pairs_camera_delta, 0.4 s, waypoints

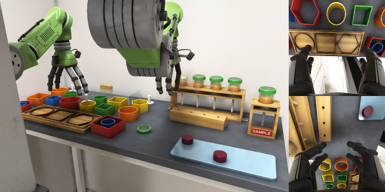R 91 -29 861, 4 94 33, -44 31 -84, 52, tips 18 -34 146, 18 34 147, -18 34 146, -18 -34 147. L -297 -28 904, 2 95 31, 90 12 -43, 126, tips 18 74 147, 18 -74 147, -18 -74 147, -18 74 147. Base. Camera 387, -2 -95 -31

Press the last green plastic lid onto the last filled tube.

R: position x=-64 y=+63 z=-27 rotation rx=-0.8 ry=-0.2 rz=+0.8 grip=+1 thumb thumb_x=+0 thumb_y=-1 thumb_z=+0 index index_x=+0 index_y=+0 index_z=+0 middle middle_x=+0 middle_y=+0 middle_z=+0 ring ring_x=+0 ring_y=+0 ring_z=+0 | L: position x=+0 y=+0 z=+0 rotation rx=+0.1 ry=+0.0 rz=+0.0 | base forward=+0 left=+0 turn_left=+0.0
